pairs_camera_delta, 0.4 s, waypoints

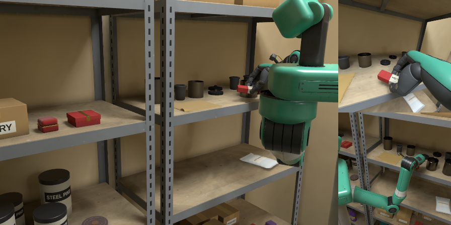R 378 -114 1457, -52 73 45, -2 -54 84, 27, tips 21 33 153, 30 81 155, 5 79 154. Camera 723, 1 -97 -24

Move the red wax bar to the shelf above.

position x=-77 y=-13 z=+63 rotation rx=-2.0 ry=-5.5 rz=-5.0 grip=-15 thumb thumb_x=+5 thumb_y=+19 thumb_z=-5 index index_x=-1 index_y=-16 index_z=-5 middle middle_x=+0 middle_y=-4 middle_z=-1
